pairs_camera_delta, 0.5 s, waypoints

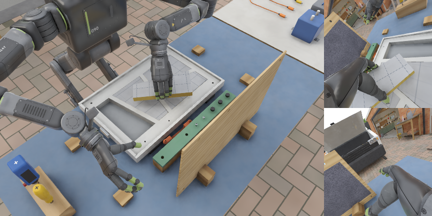R -67 166 772, 89 22 40, 6 80 -60, 96, tips 15 -17 120, 21 111 122, 4 111 122, -13 111 119, -29 109 99. L -15 -78 1040, 4 59 81, -9 -80 59, 86, tips 15 9 124, 20 -93 128, 4 -90 126, -13 -92 122, -28 -91 109. Base. Camera 904, 0 -60 -80

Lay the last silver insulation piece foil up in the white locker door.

R: position x=+48 y=+35 z=-21 rotation rx=+1.9 ry=+8.1 rz=-15.0 thumb thumb_x=+0 thumb_y=+0 thumb_z=+0 index index_x=+0 index_y=+3 index_z=-1 middle middle_x=+0 middle_y=+0 middle_z=+0 ring ring_x=+0 ring_y=-1 ring_z=+1 little little_x=+0 little_y=+0 little_z=+0 | L: position x=-50 y=+27 z=-15 rotation rx=-0.3 ry=+10.6 rz=+14.1 grip=-15 thumb thumb_x=-2 thumb_y=-20 thumb_z=+4 index index_x=+0 index_y=+2 index_z=+0 middle middle_x=+1 middle_y=+10 middle_z=-1 ring ring_x=+0 ring_y=+3 ring_z=+0 little little_x=+0 little_y=+0 little_z=+0 | base forward=+0 left=+0 turn_left=+0.0
